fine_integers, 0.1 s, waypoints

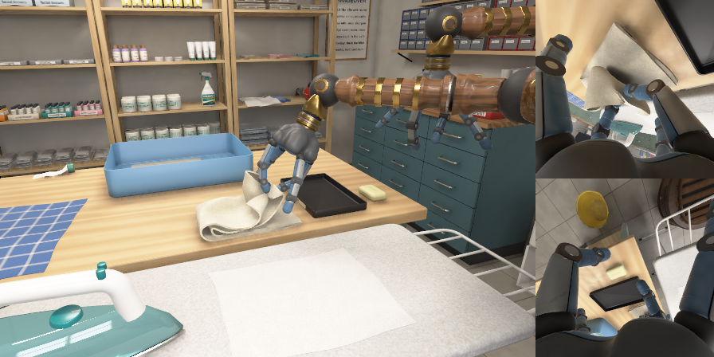R 678 -63 181, 0 0 -100, -34 94 0, 75, tips 0 -47 179, 146 0 157, 0 48 179, -145 0 158. L 744 347 75, 0 51 -86, 0 -86 -51, 2, tips 0 10 175, 116 0 177, 0 -12 176, -116 0 177. Camera -67 622 424, 89 -29 -35, -32 -95 -2
67766,-6335,18134,-5427,30935,60,7539,0,-4737,17901,14594,28,15746,45,4762,17852,-14549,2,15773,74437,34700,7526,-26032,32,12,230,0,989,17540,11610,-11,17651,24,-1201,17610,-11577,0,17682

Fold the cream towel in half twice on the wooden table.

67778,-6283,18126,-5565,30949,11,7493,0,-4751,17870,14556,31,15787,43,4780,17851,-14580,2,15745,74432,33935,6785,-25786,54,-15,0,0,-477,16559,11609,-10,17638,23,1302,15807,-11540,0,17698
